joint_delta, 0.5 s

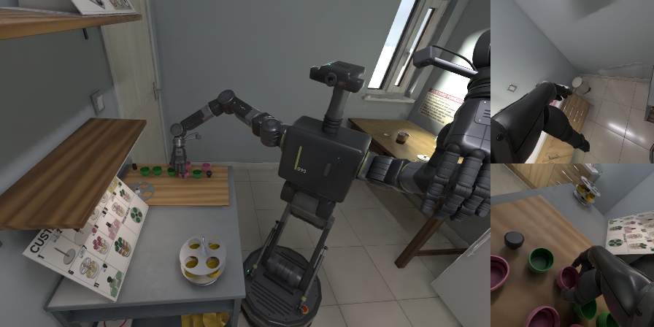R joints 72 112 -107 80 148 -61 -105, 168 -627 44, 0 0 -100, 71 70 0, 29, tips 15 16 124, 15 76 126, 6 44 72, -10 40 65, -21 39 58. L joints 131 40 -66 80 87 -115 40, 419 243 580, 0 0 -100, -100 0 0, 96, tips 15 12 123, 21 -106 124, 4 -106 125, -13 -107 122, -28 -104 102. Torso joints 325. Base. Camera 823 132 783, -72 -42 -56, -55 83 9

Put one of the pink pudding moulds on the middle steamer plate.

R445525615689417596682484t500512498i501489498m500500495r500500495l501500496 B500500500
